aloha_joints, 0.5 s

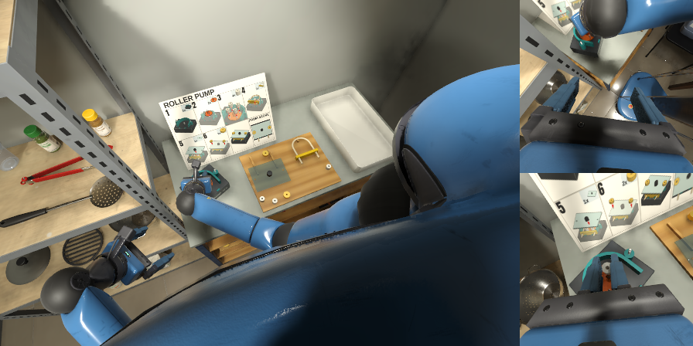R joints -37 9 76 -46 -65 -107, 560 -37 107, 69 -30 -66, -40 -92 0, 19. L joints 14 -23 141 33 -102 107, 336 155 255, 32 -48 -82, -92 -36 -15, 94. Torso joints 845. Camera 87 -31 912, 41 -22 -88, -48 -88 0
[0.241, -0.402, 2.465, 0.585, -1.787, 1.862, 1.00, -0.644, 0.160, 1.335, -0.797, -1.138, -1.872, 0.20, 0.845]

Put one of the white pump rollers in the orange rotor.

[0.241, -0.401, 2.465, 0.584, -1.787, 1.862, 1.00, -0.619, 0.179, 1.302, -0.796, -1.110, -1.880, 0.00, 0.845]
